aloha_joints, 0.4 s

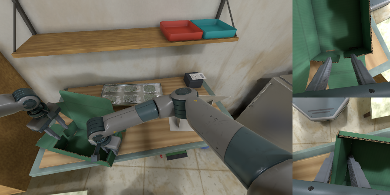R joints 69 -8 -103 97 -116 86 -57, 398 176 863, 7 -1 -100, 24 97 0, 35. L joints 74 75 -95 114 78 -71 -61, 477 447 922, 3 -4 -100, -97 22 -3, 51. Torso joints 813. Base. Head 0 46. Camera 134 2 1540, 69 0 -72, 0 -100 0
[1.288, 1.304, -1.654, 1.997, 1.357, -1.237, -1.071, 0.40, 1.205, -0.144, -1.797, 1.699, -2.018, 1.493, -0.992, 0.28, 0.813, 0.000, 0.000, 0.000, -0.002, 0.802]

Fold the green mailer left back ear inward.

[1.276, 1.300, -1.662, 1.988, 1.353, -1.225, -1.075, 0.41, 1.204, -0.135, -1.801, 1.712, -2.019, 1.495, -0.986, 0.17, 0.813, 0.000, 0.000, 0.000, -0.002, 0.801]
